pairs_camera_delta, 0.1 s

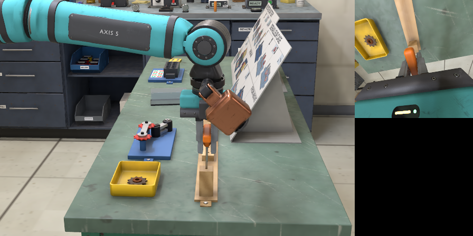R 63 62 1161, 1 94 33, 100 2 -7, 16. Camera 556, -1 -94 -33

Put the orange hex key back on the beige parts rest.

position x=+0 y=+19 z=+7 rotation rx=+0.1 ry=+0.0 rz=-0.1 grip=-16
